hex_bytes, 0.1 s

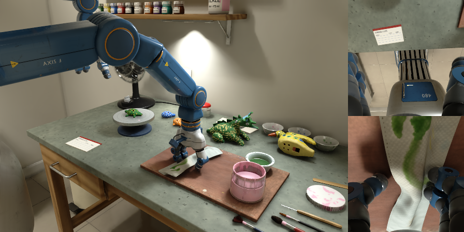R 48 456 755, 0 100 0, -69 0 72, 49, tips 0 -35 116, 15 36 117, -15 36 117. L -279 193 915, 0 100 0, 78 0 -63, 115, tips 0 72 116, 15 -71 117, -15 -71 117. Camera 491, 0 37 93, 100 1 0

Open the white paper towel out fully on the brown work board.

7FD8147FC8008008009658008108018007E17FC8067E07FC800800800800800800000800800800800800800800800800
